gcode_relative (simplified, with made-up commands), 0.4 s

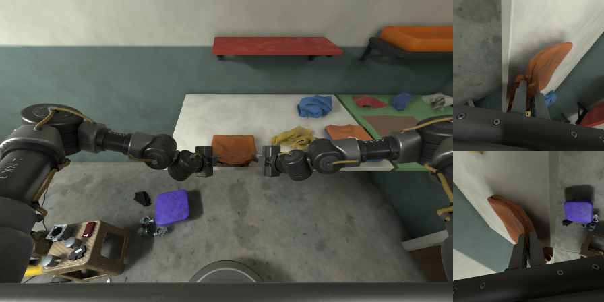R 553 -122 864, 64 44 -63, -70 0 -71, 7. L 552 38 863, 64 -44 -63, 70 1 71, 9. Base. Head 0 49. Camera 128 0 1391, 66 0 -75, 0 -100 0

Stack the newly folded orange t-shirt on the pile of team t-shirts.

T1 G91 G1 X0.3 Y0.1 Z3.1 A-0.4 B0.4 C0.0 S5.1
T2 G91 G1 X0.7 Y-0.2 Z2.3 A0.2 B0.1 C0.0 S6.4
